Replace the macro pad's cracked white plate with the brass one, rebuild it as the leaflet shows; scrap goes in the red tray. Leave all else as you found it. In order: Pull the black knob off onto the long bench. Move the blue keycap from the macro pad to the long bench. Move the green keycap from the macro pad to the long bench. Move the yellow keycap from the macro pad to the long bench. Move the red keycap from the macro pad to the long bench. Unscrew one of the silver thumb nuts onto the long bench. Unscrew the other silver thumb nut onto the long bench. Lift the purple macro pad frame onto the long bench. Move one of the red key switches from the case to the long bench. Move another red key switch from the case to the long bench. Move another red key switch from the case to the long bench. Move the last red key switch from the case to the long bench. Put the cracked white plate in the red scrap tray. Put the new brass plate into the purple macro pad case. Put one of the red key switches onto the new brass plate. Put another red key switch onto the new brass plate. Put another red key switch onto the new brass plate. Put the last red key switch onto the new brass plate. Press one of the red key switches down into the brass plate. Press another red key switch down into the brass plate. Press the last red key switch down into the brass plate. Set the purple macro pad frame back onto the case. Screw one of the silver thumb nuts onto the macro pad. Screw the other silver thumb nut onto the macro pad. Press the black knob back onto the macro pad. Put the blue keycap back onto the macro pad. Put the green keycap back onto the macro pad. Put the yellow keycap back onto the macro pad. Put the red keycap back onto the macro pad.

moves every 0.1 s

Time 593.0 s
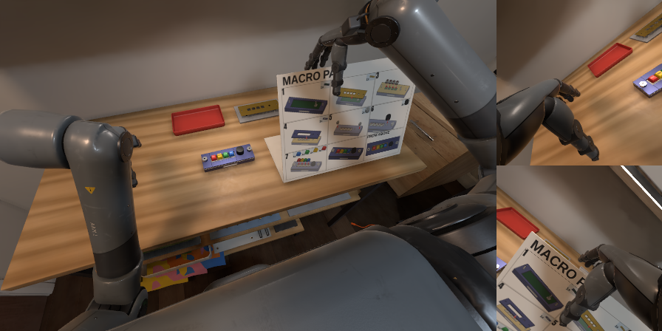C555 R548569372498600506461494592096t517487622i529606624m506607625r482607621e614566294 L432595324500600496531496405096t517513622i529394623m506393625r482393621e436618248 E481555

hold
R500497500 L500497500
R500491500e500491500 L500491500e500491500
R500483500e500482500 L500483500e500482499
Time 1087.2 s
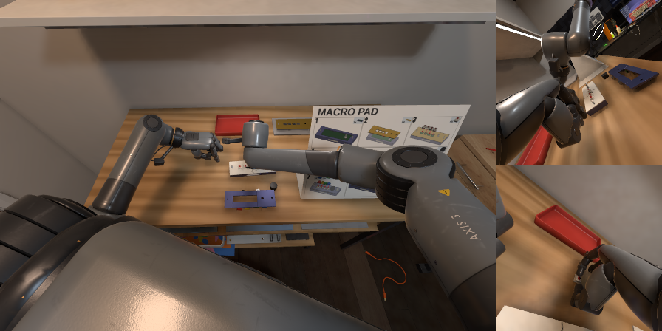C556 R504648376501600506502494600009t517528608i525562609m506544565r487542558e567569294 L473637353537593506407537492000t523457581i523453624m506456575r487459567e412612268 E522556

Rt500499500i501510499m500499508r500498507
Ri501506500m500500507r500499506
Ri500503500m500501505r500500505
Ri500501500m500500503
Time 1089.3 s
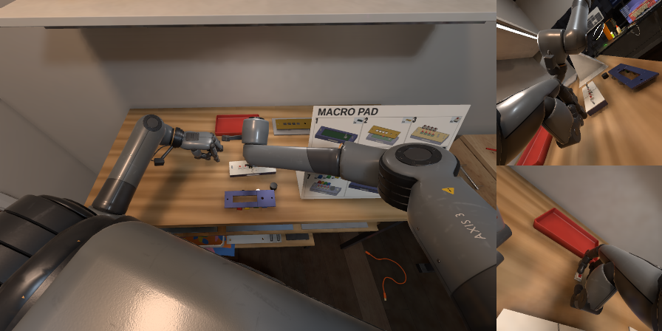C556 R504646377501600506502494600009t518528608i526565609m506544575r487540566e567567295 L473637353537593506407537492000t523457581i523453624m506456575r487459567e412612268 E522556

R500494501
R500495500
R501496500
hold
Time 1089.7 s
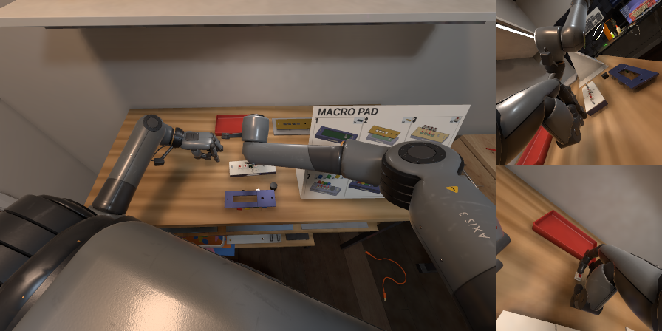C556 R504644377501600506502494600010t517528607i526565608m506544575r487540566e568566295 L473637353537593506407537492000t523457581i523453624m506456575r487459567e412612268 E522556

hold
R500499500i500500501
hold
hold
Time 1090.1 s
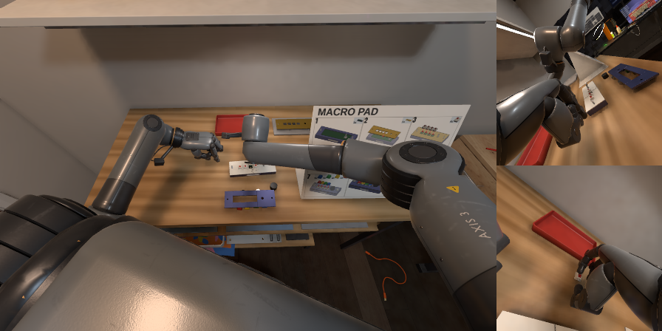C556 R504643377501600506502494600010t517528607i526565609m506544575r487540566e568566295 L473637353537593506407537492000t523457581i523453624m506456575r487459567e412612268 E522556

hold
R500498499t500503500i500496500
R500496498t500502500i500498499
R500493497t500503499i500497498m500500497r500500498
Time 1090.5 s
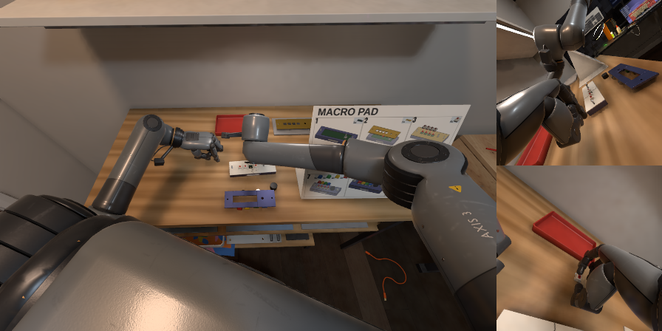C556 R504642376501600506502494600007t518530607i525562609m506544575r487540566e569566295 L473637353537593506407537492000t523457581i523453624m506456575r487459567e412612268 E522556

R500491494499500500500t500502499i500498498r500500497
R501492488497500500500t500502499i500498499m500500497e508491501
R501494482496501500500m500500497r500500497
R500496477495502499500t500501500i500499500m500500497r500500497
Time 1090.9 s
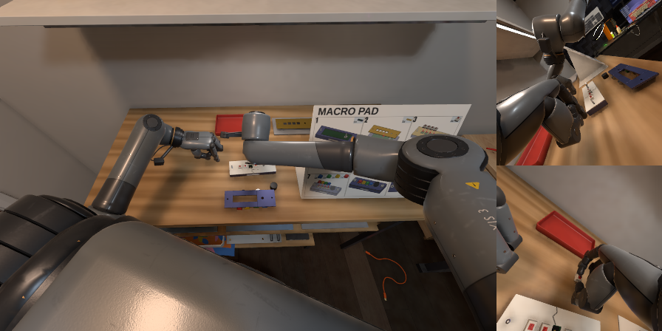C556 R504639370501600502503498600004t518532606i525560607m506544571r487541563e572562295 L473637353537593506407537492000t523457581i523453624m506456575r487459567e412612268 E522556

R498496476495502499500t500501500i500499500m500500497
R498498476t500501500i500499500m500500497r500501498
R500501476t500501500i500498500 L501500500
R501503476t500501500r500501499e510498497 L506500500
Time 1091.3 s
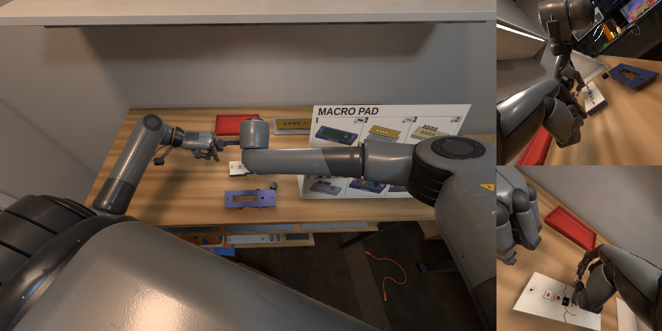C556 R504638361502600499504501600002t518533607i525559607m506544568r487541560e576562294 L473637353537593506408537492000t523457581i523453624m506456575r487459567e412612268 E522556

R501503478t500502500 L512500500e507504501
R500505483i500499500 L519500500e508505503
R500508488t500502500i500499500 L524500500
R500508494i500499500 L526501500
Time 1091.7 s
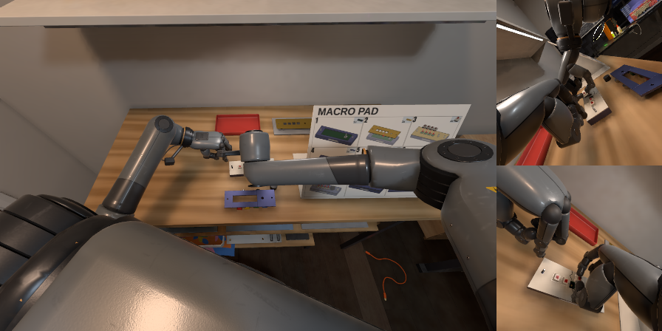C556 R504641353502600499504501600000t518534607i525558608m506544567r487542560e579563293 L481637353537593506407537492000t523457581i523453624m506456575r487459567e415613270 E522556

R500507497i500498500 L525504500
L522506500
R500501500t500502500 L517506501
Rt500503499 L512505500
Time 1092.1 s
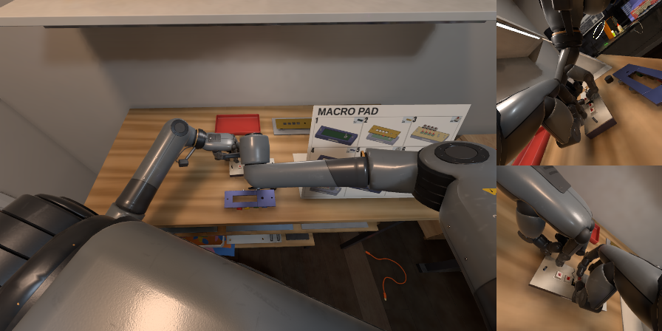C556 R504643353502600499504501600000t517535607i525557608m506544567r487542560e579564292 L490639353537593506407537492000t523457581i523453624m506456575r487459567e418615272 E522556

Ri500498499 L508503499
L504501499
L501500500
hold
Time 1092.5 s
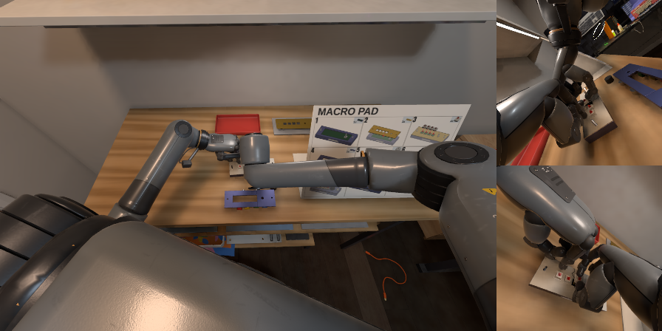C556 R504643353502600499504501600000t517535607i525557608m506544567r487542560e579564292 L492640353537593506407537492000t523457581i523453624m506456575r487459567e419615272 E522556

Ri500498500
hold
L501500500
R501501499500500501500 L501501500
